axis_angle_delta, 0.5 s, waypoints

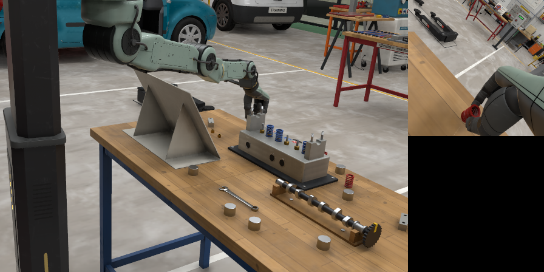R 797 459 920, 0 0 -100, 90 43 0, 9, tips 18 34 148, 21 72 150, 8 53 79, -13 49 71. Base. Camera -233 -1195 1549, 41 84 -35, 91 -42 7

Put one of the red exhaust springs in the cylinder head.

position: -0.1 0.0 2.9; gripper: 0.0; thumb: 0.3 1.9 -0.6; index: 0.3 -1.9 -0.7; middle: 0.0 0.1 -0.3; ring: 0.0 0.1 -0.3
base: 0.0 0.0 0.0
